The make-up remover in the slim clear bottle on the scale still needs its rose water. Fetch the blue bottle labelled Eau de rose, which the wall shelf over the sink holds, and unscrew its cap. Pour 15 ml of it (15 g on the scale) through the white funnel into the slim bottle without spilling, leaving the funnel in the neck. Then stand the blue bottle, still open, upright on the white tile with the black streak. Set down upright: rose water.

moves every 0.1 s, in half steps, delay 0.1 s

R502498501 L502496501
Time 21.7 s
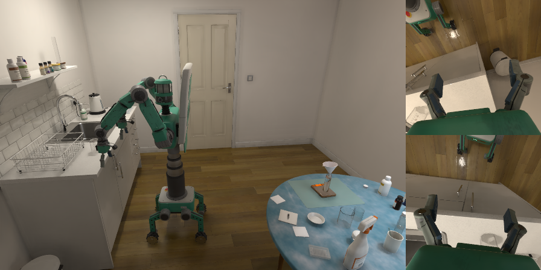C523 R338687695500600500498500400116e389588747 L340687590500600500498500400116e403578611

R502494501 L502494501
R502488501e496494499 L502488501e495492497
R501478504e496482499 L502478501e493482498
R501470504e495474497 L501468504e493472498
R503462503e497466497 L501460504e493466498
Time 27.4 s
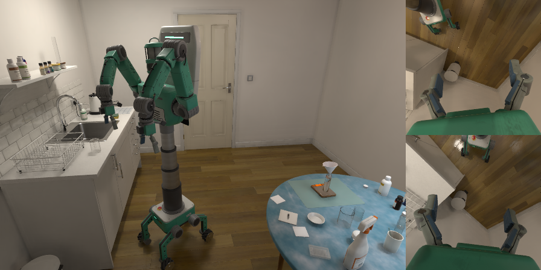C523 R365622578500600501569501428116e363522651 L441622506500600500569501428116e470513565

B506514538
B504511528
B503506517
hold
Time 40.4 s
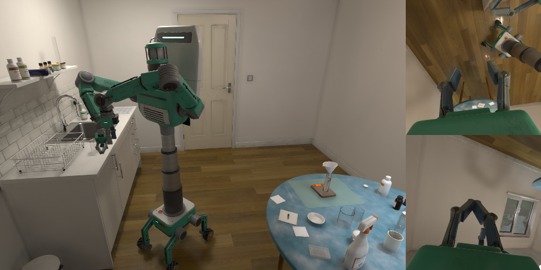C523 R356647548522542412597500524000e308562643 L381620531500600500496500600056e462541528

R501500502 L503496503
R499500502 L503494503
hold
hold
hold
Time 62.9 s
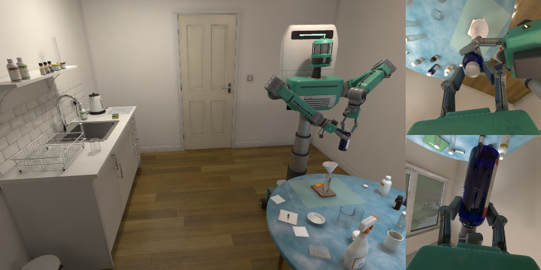C523 R721643578577542452552500585046e613569614 L721632579500600500427500568027e785549628

hold
hold
R503496503 L503496503500488500500
R503496503500504500500 L503496503500468500500
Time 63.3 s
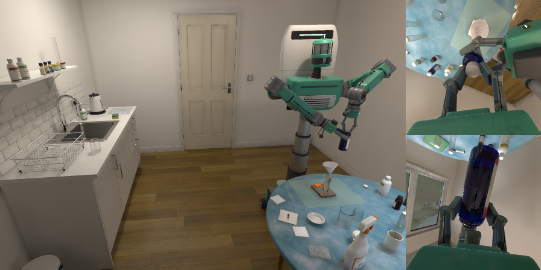C523 R721643578577542452552501585046e612570614 L721631579500600500426500568027e785548628

R502496501500508500500 L503496503500438500500
R503496503500512500500 L503496503500412500500
R501496502500516500500 L503496503500396500500
R501496502500516500500 L503496503500392500500
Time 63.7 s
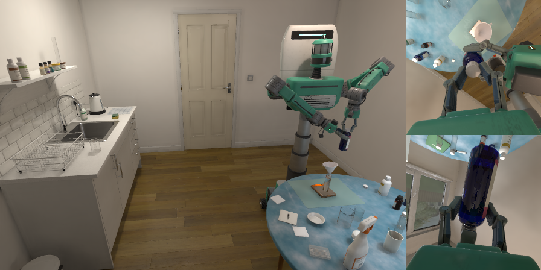C523 R722643578574543448557500582046e616567614 L721631579500600500403500524027e780544631

R501496502500514500500 L503496503498392501500
R501496502500512500500 L503496503498392501500
R501496502500514500500 L503496503500392500500
R501496502500514500500 L505496503500392500500
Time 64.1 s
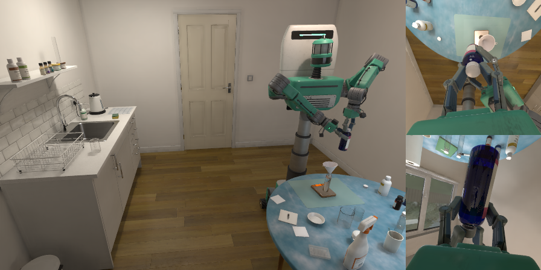C523 R722643578568543441565501576046e621565613 L720631579500600500415500447027e772539636

R501496502499514498500 L505496503500392500500
R501496502501514498500 L505498505500394500500
R498496501501514498500 L505498505500392500500e470496512
R498494501502514499500 L505496505498392499500e481498507
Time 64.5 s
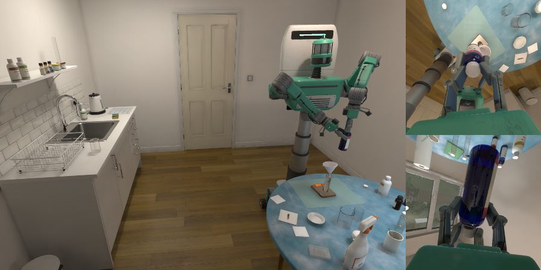C523 R722643578562543434572501569046e625564613 L720631579499600501478500402027e765537641

R498496501502514499500 L505498505499392498500e492502500
R500496500501514498500 L507498504500392500500e499504496
R500496500501514498500 L507498504500392500500e501506496
R498496499501514498500 L505498505500392500500e499506496
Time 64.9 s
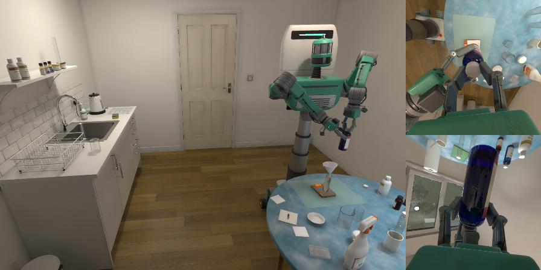C523 R722643578556542428579501562046e629564612 L720631579499600500555500416027e763536641

R498496501502514499500 L506496507500392500500e499504496
R498496501502514499500 L504498507502392499500e502506493
R499496498502514499500 L504498507502392499500e504506491
R499496498499514498500 L505498505502392499500e498506494
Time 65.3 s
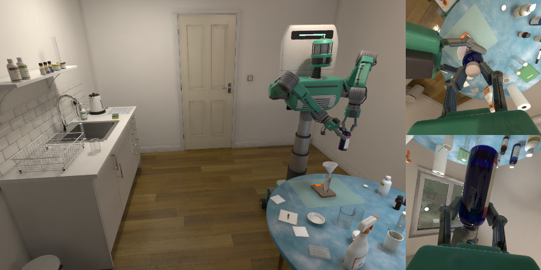C523 R721643579548543424584501554046e634563612 L720631579499600500598501481027e763536641

R499496498499514498500 L504498505502392499500e499506496
R500496500500514500500 L504498507502392499500e502508493
R502496499500514500500 L504496507502392499500e501504496
R502496499500514500500 L504496507500394500500e499504496
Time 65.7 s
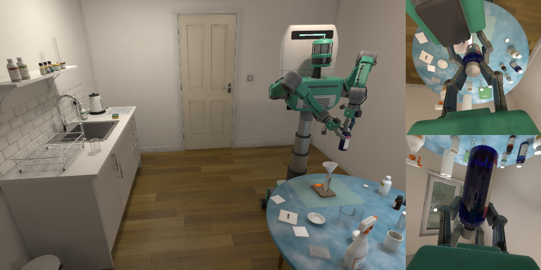C523 R721643578541543419589501545046e638563611 L720631579499600500582501557027e763536642

R502496499500514500500 L502498506502394499500e500506494
R502496501500514500500 L502498506502392499500e502508491
R502496501500512500500 L502498506502392499500e502508491
R502496501498512501500 L502498506502392501500
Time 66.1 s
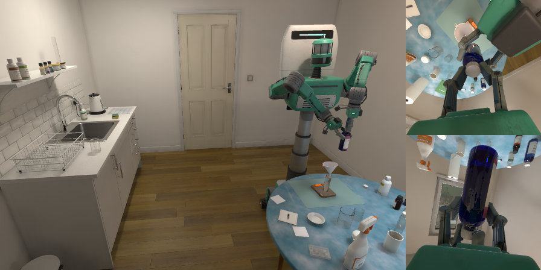C523 R721643578532543416593500536046e641564611 L721631579500600499517501599027e763536642

R503496503499512502500 L501498504501404502500e487506499
R503494503498510501500 L501496504500426500500e495508495
L501494504500452500500e504508491
R503496503 L501490504500478500500
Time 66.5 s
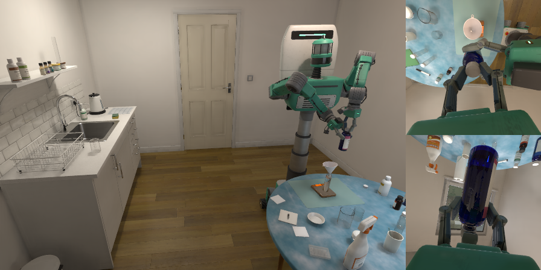C523 R721643578526543413596500528046e645565611 L721630579500600500455500589027e761535643

L501490502e509506489
hold
hold
hold
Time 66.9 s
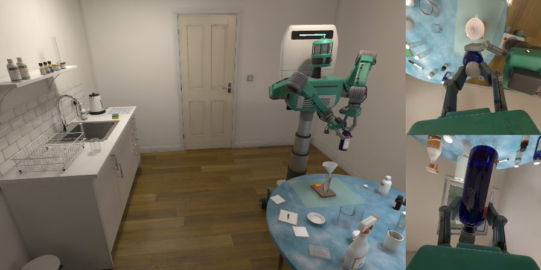C523 R721643578526542413596500529046e645564611 L721630579500600500451500587027e763535643

L501496504
L501494504
L501488504
L503482503500502500500
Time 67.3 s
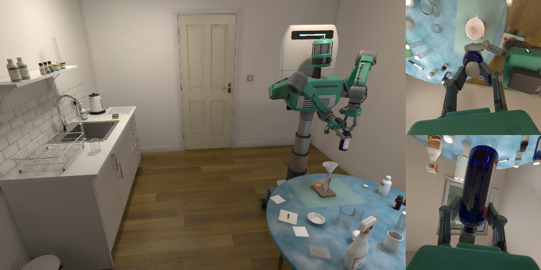C523 R721643578526543413596500529046e645565611 L721629579500600500451500587027e763535643

L510474506500514500500
L519470507500528500500
L534476509500546500500
L545486513500562500500
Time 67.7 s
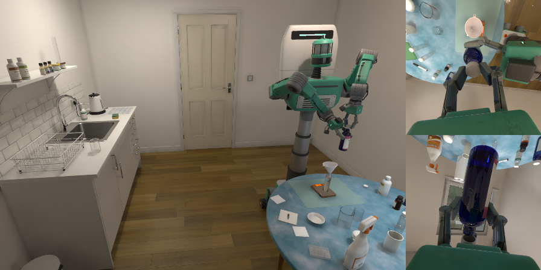C523 R721643578526543413596500529046e645564611 L723624580500600500464500593027e768532644

L551492513500574500500e572500484
L553494512500578500500
L556498514502580499500
L554498514502582499500
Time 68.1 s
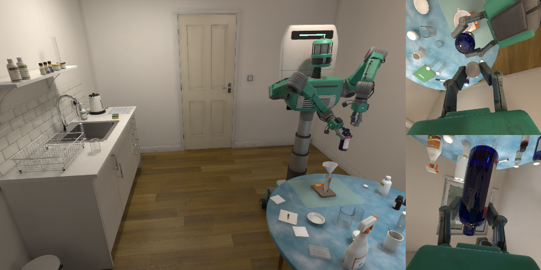C523 R721643578526543413596500529046e645565611 L734623582500600500517500598027e783531643

L552496515500582500500e575512488
L552496515500580500500e576516490
L552500515500580500500e572520491
L549504513500580500500e566524490
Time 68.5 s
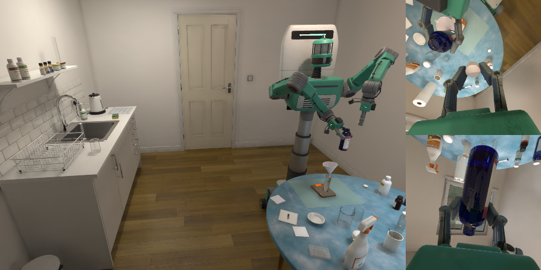C523 R721643578526543413596500529046e645565611 L745623585499600500570500571027e800533642

L538516510500580500500e556528485
R499496502 L527532509499582498500e546538477
L514548506499582498500
L507562504500580500500
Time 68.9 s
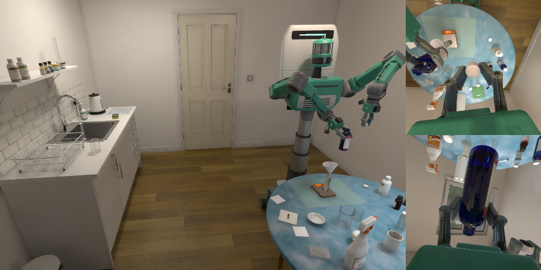C523 R721643578526543413596500529046e645565611 L753629587500600500598500518027e810540639

L501568504500580500500
L501570504498582501500e517558462
L501568504498582501500e517560464
L501568504498580501500e514560467
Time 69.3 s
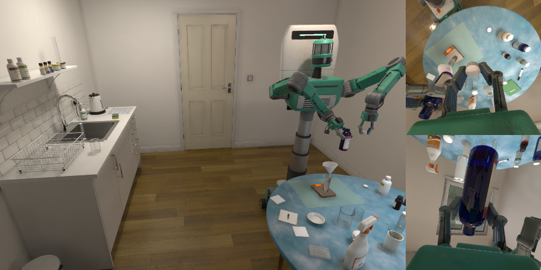C523 R721643578526543413596500529046e645564611 L754644587500600500591500460027e814551632

L501570504500580500500e508560469
L501570504500580500500e507558471
L501564504498574501500e503554474
L501556504498566501500e502548479
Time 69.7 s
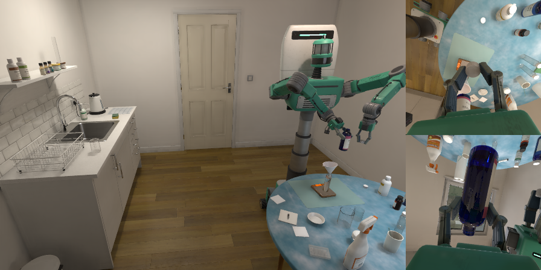C523 R721643578526543413596500529046e645564611 L754659587500600501553501415027e816562626

L499540504498548501500e502538485
L499522502498530501500
L499508502500516500500
hold
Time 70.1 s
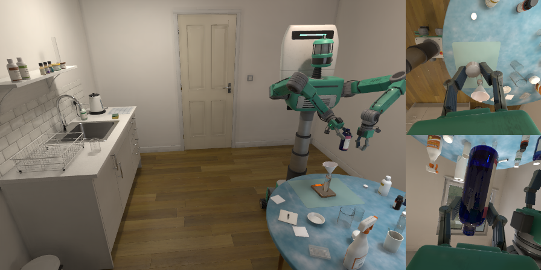C523 R721643578526543413596500529046e645564611 L755668587499600500524500403027e816567624

hold
hold
hold
L495496504
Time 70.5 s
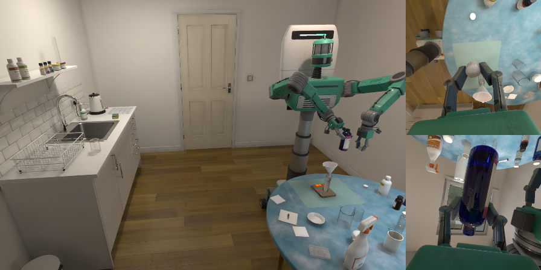C523 R721643578526543413596500529046e645564611 L755668587499600500523501403027e816568624

hold
L494496502
hold
hold
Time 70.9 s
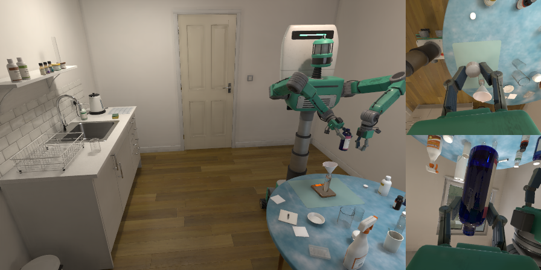C523 R721643578526543413596500529046e645564611 L754668587499600500523501403027e816568624

hold
R493500506502502501500 L502518506
R488504509507502502500 L506544509
R481508514513500503500 L515580510e497548482
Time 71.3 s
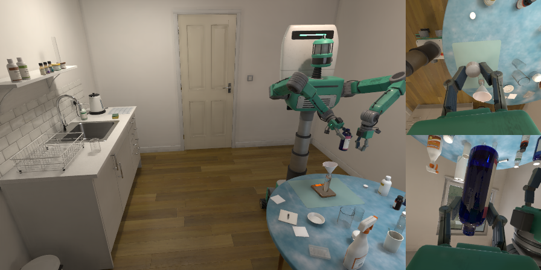C523 R720644578525544414596501528046e644564611 L754671587499600501523501403027e815570623

R475512515518502503500 L520606511e496566478
R474514518518502505500 L523626515e492578477
R474516519518502505500 L523630515e486584479
R472516520518502503500 L523632516e487590483
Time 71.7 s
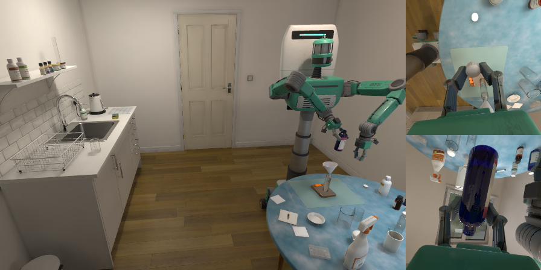C523 R716647581522555419596501527046e639563612 L759694589500600501523501403027e813585618

R470516519519502503500 L525630516e486592487
R472520518520502505500 L525626516e488596493
R474524518518502505500 L523620515e482594497
R476528517516502504500 L516600512e486584502
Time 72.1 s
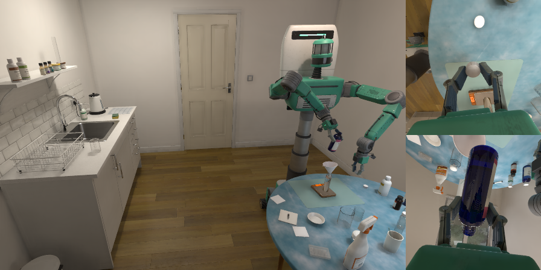C523 R710652584519566428597500526046e635563612 L764723592499600501523501403027e810604617

R476530517516502504500 L510574508e486566504
R476530517516502504500 L504550505e491548505
R476528517518502503500 L501536502
R476528517516502504500 L499530502
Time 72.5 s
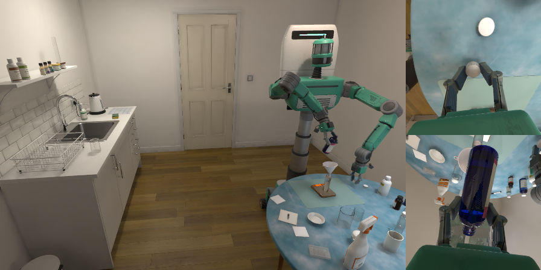C523 R705659587516575436597500524046e632564611 L766738593499600501523501403027e808615617

R479526516516502504500 L500526500
R483520513513502503500 L501520502
R488512509509500502500 L501512502
L499504504
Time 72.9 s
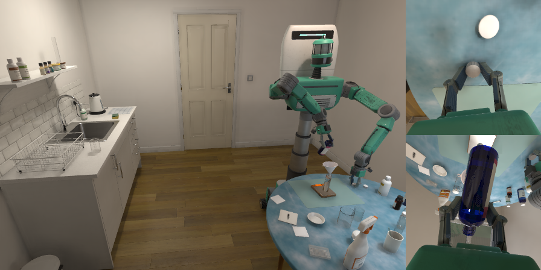C523 R701664590513581444597500523046e630566611 L766744593499600500523501403027e807619618

hold
L499502502500500500500
hold
R499498502
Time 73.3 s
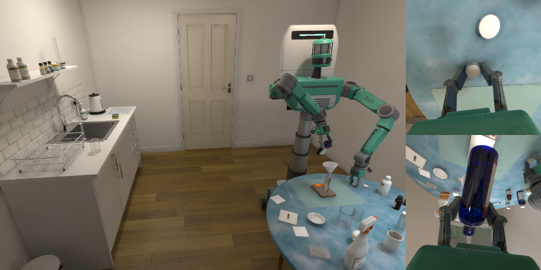C523 R701665590513582444597500523046e630566611 L766744593500600500523500403027e806619618

L499502504500500500540
L499502504500500500540
L499502504500500500540
L499502504500500500540
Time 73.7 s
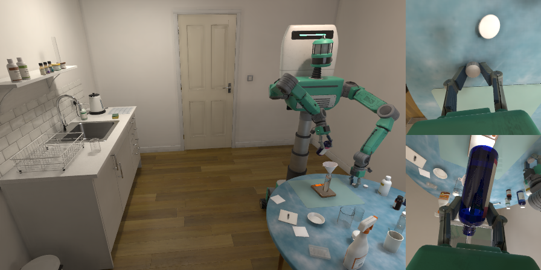C523 R701665590513582444597500523046e630566611 L766744593500600500523500403027e806619618

L499502504500500500540
L499502502500500500539
hold
hold
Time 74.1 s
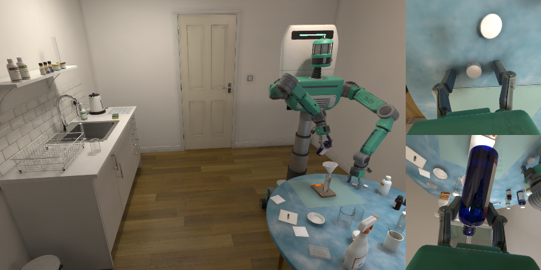C523 R701665590513582444597500523046e630566611 L766745593500600500523500403080e806619618

L501494502
R500498500502500501500e498506499 L501482502
R501500496507500502500 L501464502
R502504493513500503500 L499436502e520456497
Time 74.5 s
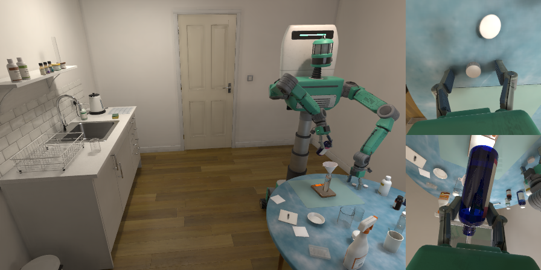C523 R701665590513583445597500523046e629566611 L766743593500600500523500403080e807616617

R501506489516500504500 L496412501e526438497
R503510489518500505500 L491392496e524424498
R503510489520500505500 L484380494e518416499
R503510489519500503500 L478368489e516412504
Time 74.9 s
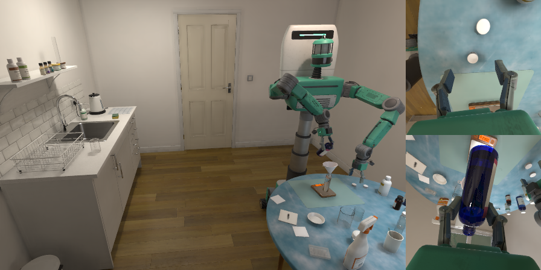C523 R702668587510589456597501523046e631566611 L765724592500600499523499403080e812600617

R502514491519500503500 L471362485e510412508
R500518494518500503500 L469360486e509416512
R499520496518500505500 L469358484e506420515
R499522496518500505500 L469362486e507432517
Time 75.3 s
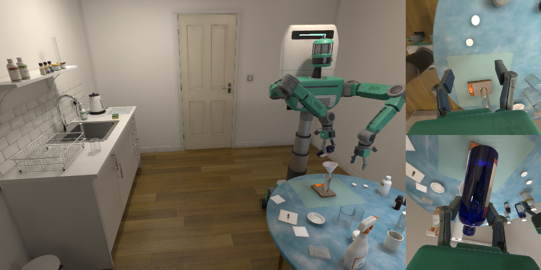C523 R702672584507595469597500523046e632569610 L760695589500600499523499403080e814580620

R501520496518500503500 L471372485
R499514498515500502500 L478402489
R500508500509500502500 L486434494
R499504502504500501500 L491466498
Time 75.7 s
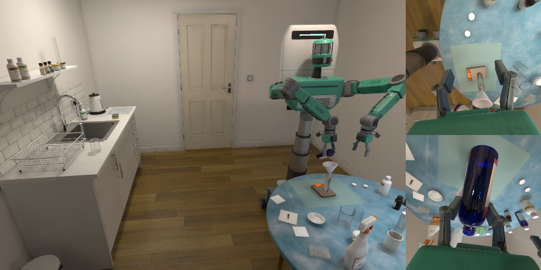C523 R702676583504598480597500523046e633573608 L755672586500600500523500403080e815569623

hold
hold
hold
hold
